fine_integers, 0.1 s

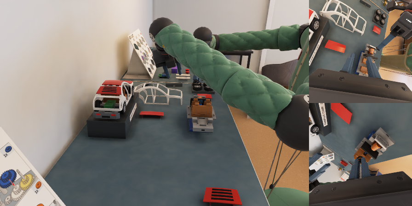R 583 245 1016, -4 67 -74, -47 -67 -58, 7. L 658 351 1062, -6 -58 -81, -92 -29 27, 36. Camera 418 1312 1336, 29 -88 -38, -95 -32 1
58281,24478,101623,-23585,5619,2753,681,65817,35126,106235,21268,-14377,3931,3633

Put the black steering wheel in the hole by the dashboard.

58280,25704,102478,-22933,4017,3089,502,64161,34629,107522,19707,-15532,3474,3633
